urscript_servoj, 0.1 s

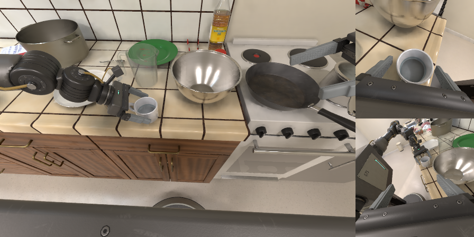R joints 69 69 -20 129 -62 47 -76, 363 -237 275, 2 89 -45, 99 -9 -13, 110. L joints 103 55 -112 130 -26 1 -93, 456 133 48, 19 -75 -63, -97 -24 0, 110. Torso joints 667. Camera 123 3 444, 59 3 -81, 4 -100 0
servoj([1.2069, 1.2004, -0.3411, 2.2550, -1.0870, 0.8288, -1.3256]) # right
rq_move(0) # right
servoj([1.7958, 0.9625, -1.9573, 2.2625, -0.4502, 0.0256, -1.6269]) # left
rq_move(0) # left
set_torso([0.667])

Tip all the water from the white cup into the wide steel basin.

servoj([1.7952, 0.9627, -1.9566, 2.2673, -0.4504, 0.0146, -1.6195]) # left
rq_move(93) # left
